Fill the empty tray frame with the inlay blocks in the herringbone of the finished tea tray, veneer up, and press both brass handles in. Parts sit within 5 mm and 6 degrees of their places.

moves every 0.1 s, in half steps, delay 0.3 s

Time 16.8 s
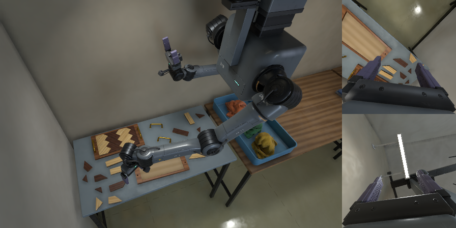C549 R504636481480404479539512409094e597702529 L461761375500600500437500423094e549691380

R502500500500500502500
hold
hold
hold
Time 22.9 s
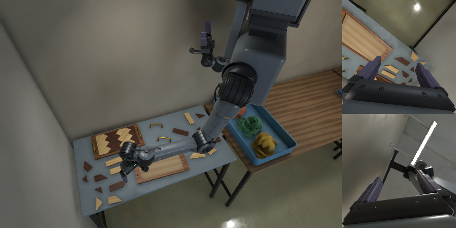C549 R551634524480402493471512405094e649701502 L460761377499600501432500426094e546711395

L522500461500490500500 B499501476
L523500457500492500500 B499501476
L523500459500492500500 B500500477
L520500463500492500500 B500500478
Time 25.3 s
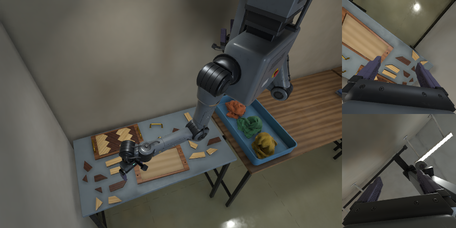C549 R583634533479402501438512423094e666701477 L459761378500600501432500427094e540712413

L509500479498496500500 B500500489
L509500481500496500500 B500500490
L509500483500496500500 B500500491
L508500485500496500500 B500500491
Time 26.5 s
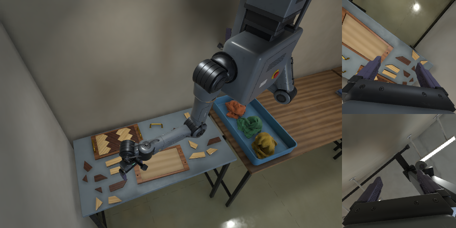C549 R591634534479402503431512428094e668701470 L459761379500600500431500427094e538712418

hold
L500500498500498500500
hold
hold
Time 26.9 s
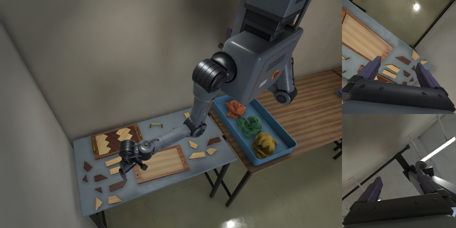C549 R591634534479402503431512429094e669701470 L459761379500600500431500428094e538712419

hold
R500502500 L500502500
R500508500e500508500 L500508500e500508500
R500518500e500520500 L500518500e500520500
R500528500e500532500 L500528500e500530502
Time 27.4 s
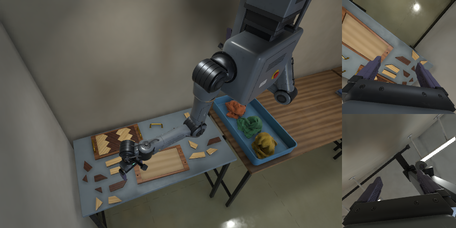C549 R591634534479402503431512429094e669701470 L459761379500600501432500427094e538712419

R500538500e500538500 L500538500e500538500
R500548500e500540500 L500548500e502542498
R500552500e502540500 L500552500e503542496
R500546500e502540500 L500546500e500540498
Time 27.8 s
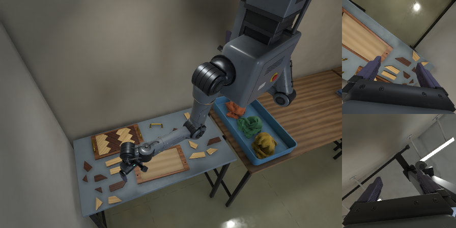C549 R591639534479402503431512429094e669705470 L459767379500600500432500427094e538716418

R500540500e500540500 L500538500e500540500
R500538500e500540500 L500538500e500540500
R500540500e500540500 L500540500e500540500
R500540500e500540500 L500542500e500540500
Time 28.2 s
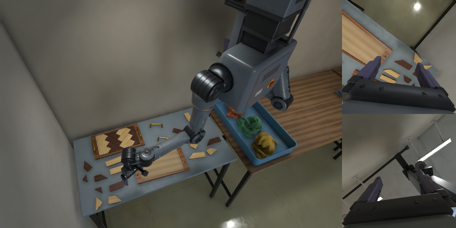C549 R592650534479402503431512429094e669714470 L459777379500600500432500427094e538725418

R500538500e500540500 L500538500e500540500
R500540500e500540500 L500538500e500540500
R500542500e500540500 L500542502e500540500
R500538500e500540500 L500538500e500540500
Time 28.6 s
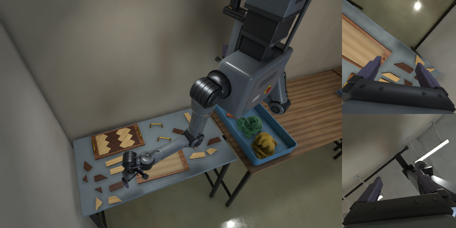C549 R592659534479402503431512429094e669723470 L459786379500600501432500427094e538734418

R500536500e498540500 L500536500e500540502
R500540500e500540500 L500540500e500540500
R500540500e500540500 L500540500e500540500
R500540500e500540500 L500540500e500540500
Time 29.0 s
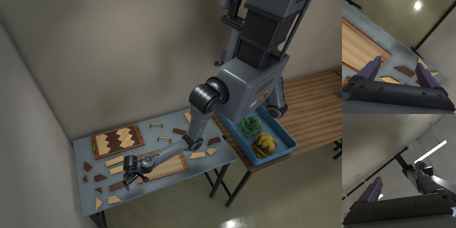C549 R592667534479402503431512429094e669732469 L459795378500600500432500427094e538743418

R500540500e500540500 L498540500e500540500
R500540500e500540500 L500540500e500540500
R500534500e500540500 L500536500e498540502
R500526500e498542502 L500526500e495540505
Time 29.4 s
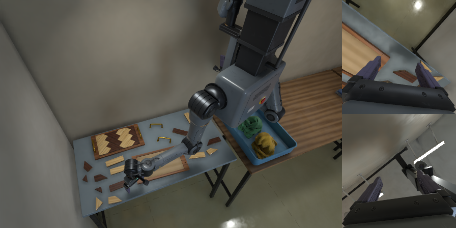C549 R592677534479402503431512429094e669741469 L459804379500600501432500427094e538752418

R500516500 L500514500
L500506500
hold
hold
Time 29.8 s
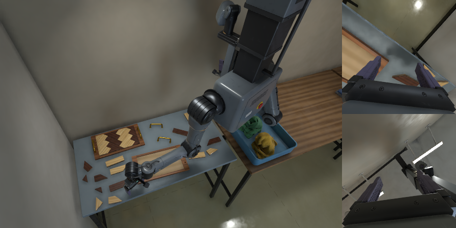C549 R591684534479402503431512429094e669750470 L459811379500600500432500427094e538761418

hold
L481502493500508500466
L458504485500516500500
L433502475500524500500
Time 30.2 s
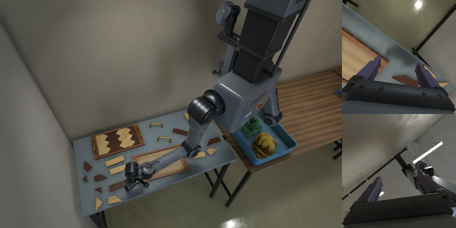C549 R592684534479402503431512429094e669751470 L459811379500600500432500427094e538762418

L418502467500530500500
L411502464500532502500
L409504461500534502500
L409506461500534500500
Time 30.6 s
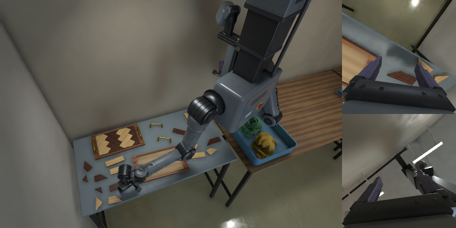C549 R592684534479402503431512429094e669751470 L448812375500600501422501438083e530761413

L409504461500534500500
L407500461500534502500
L410498466500530502500
L427500474500522502500
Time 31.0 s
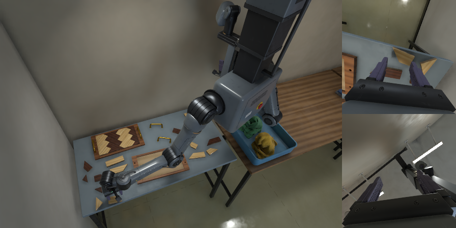C549 R592684534479402503431512429094e669751470 L428813366501600501408501460060e511756400

L448506482500514502500
L473514492
L486516498
L496516499
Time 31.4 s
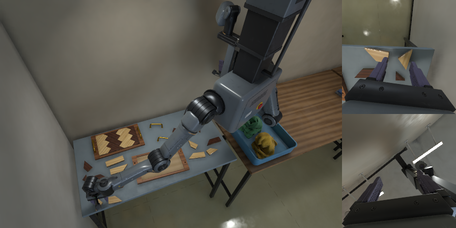C549 R591684534479402503431512429094e669750470 L410813359501600501402501479060e494743387

L500512500
hold
hold
hold
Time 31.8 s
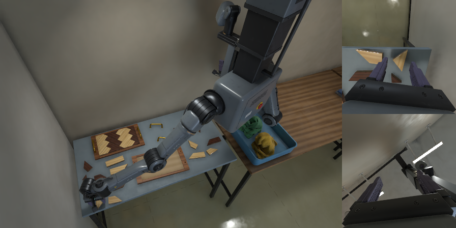C549 R592684534479402503431512429094e669751470 L407816358500600501402500480060e489738384

L502508500
L502514500500502500500
L500520502
L497524504
L497522504
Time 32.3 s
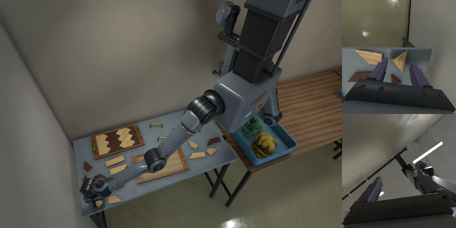C549 R592684534479402503431512429094e669751470 L407817358500600500402500480060e489738384

L500518502
L500514500
L500510500
hold
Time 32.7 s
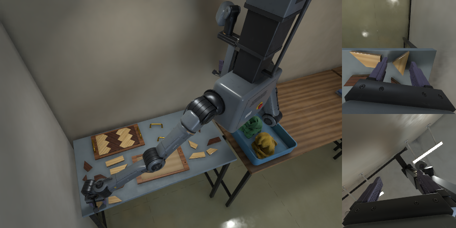C549 R592684534479402503431512429094e669751470 L407822359500600500402500481060e487736383

hold
hold
hold
hold
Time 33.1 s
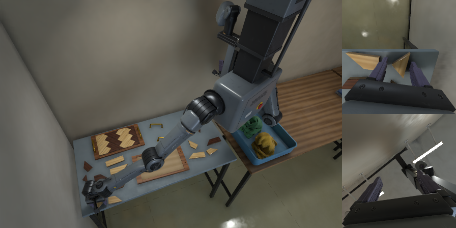C549 R592684534479402503431512429094e669751470 L407824359500600500402500481060e486735383

hold
hold
hold
hold
L500500500500500500497
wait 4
L500500500500500500497
hold
L500500500500500500497
hold
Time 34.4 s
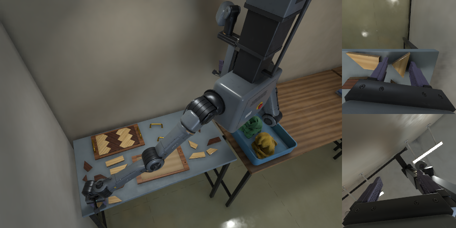C549 R592684534479402503431512429094e669751470 L407825359500600500402500481057e486735383

L500500500500500500497
hold
L500500500500500500497
hold
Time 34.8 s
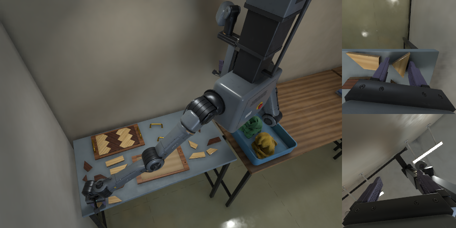C549 R592684534479402503431512429094e669751470 L407825359500600500402500481051e486735383

L500500500500500500497
hold
L500500500500500500497
hold
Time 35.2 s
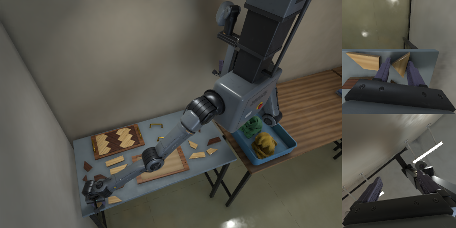C549 R592684534479402503431512429094e669751470 L407825359500600500402500481045e486735383

L500500500500500500497
hold
L500500500500500500497
L500500500500500500497
L500500500500500500497
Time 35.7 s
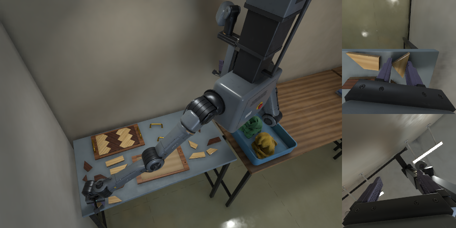C549 R592684534479402503431512429094e669751470 L407825359500600500402500481038e486735383

hold
L500500500500500500497
hold
L500498500
L500494500
L500486500
L500476500
L501468504500494500500
L506464513500482500500
L515468521500472500500
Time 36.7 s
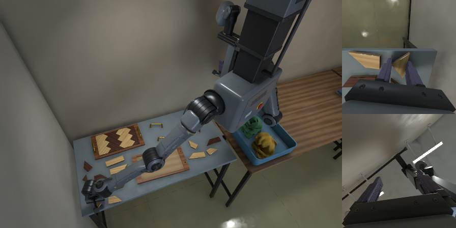C549 R592684534479402503431512429094e669751470 L407822359500600500402500481038e487736383

L522484530500466498500
L525496534500464498500
L526498539500464500500
L528500539500464500500
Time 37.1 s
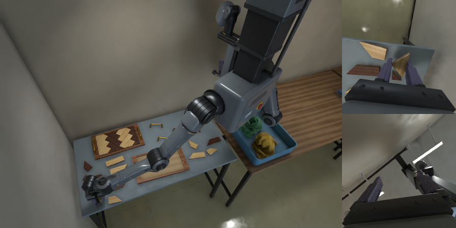C549 R592684534479402503431512429094e669751470 L409815362500600500406500466038e492742387

L529502537500464500500
L527502537500464500500
L526502539500466500500
L524500538500466500500
